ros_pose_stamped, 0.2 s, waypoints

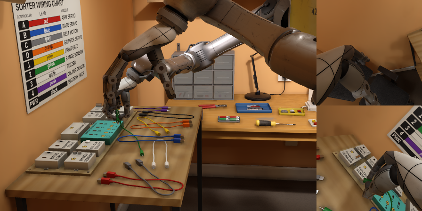R 647 -287 125, 4 -3 -100, 100 -4 4, 0, tips 18 40 121, 19 61 123, 7 49 67, -11 47 60. L 638 219 338, 0 0 -100, -100 0 0, 104, tips 9 10 133, 25 -112 135, 6 -113 135, -11 -113 131. Base. Camera 757 989 545, -19 -94 -28, -98 21 -4
right_pose: {position: {x: 0.6468, y: -0.2869, z: 0.1248}, orientation: {x: 0.720, y: 0.694, z: 0.005, w: 0.023}}
right_gripper: {position: 0.0000}
right_thumb: {thumb_x: 0.0179, thumb_y: 0.0395, thumb_z: 0.1215}
right_index: {index_x: 0.0192, index_y: 0.0608, index_z: 0.1229}
right_middle: {middle_x: 0.0071, middle_y: 0.0487, middle_z: 0.0673}
right_ring: {ring_x: -0.0106, ring_y: 0.0468, ring_z: 0.0602}
left_pose: {position: {x: 0.6379, y: 0.2185, z: 0.3377}, orientation: {x: 0.707, y: -0.707, z: -0.001, w: 0.000}}
left_gripper: {position: 0.1037}
left_thumb: {thumb_x: 0.0088, thumb_y: 0.0099, thumb_z: 0.1331}
left_index: {index_x: 0.0249, index_y: -0.1125, index_z: 0.1348}
left_middle: {middle_x: 0.0065, middle_y: -0.1126, middle_z: 0.1353}
left_ring: {ring_x: -0.0114, ring_y: -0.1133, ring_z: 0.1313}
base: {forward: 0.0000, left: 0.0000, turn_left: 0.000}

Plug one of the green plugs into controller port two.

right_pose: {position: {x: 0.6615, y: -0.3364, z: 0.1396}, orientation: {x: 0.688, y: 0.682, z: -0.150, w: 0.198}}
right_thumb: {thumb_x: 0.0219, thumb_y: 0.0676, thumb_z: 0.1065}
right_index: {index_x: 0.0251, index_y: 0.0349, index_z: 0.1049}
right_middle: {middle_x: 0.0071, middle_y: 0.0492, middle_z: 0.0677}
right_ring: {ring_x: -0.0106, ring_y: 0.0469, ring_z: 0.0601}
left_pose: {position: {x: 0.6380, y: 0.2185, z: 0.3378}, orientation: {x: 0.707, y: -0.707, z: -0.001, w: 0.000}}
base: {forward: 0.0004, left: 0.0005, turn_left: 0.000}
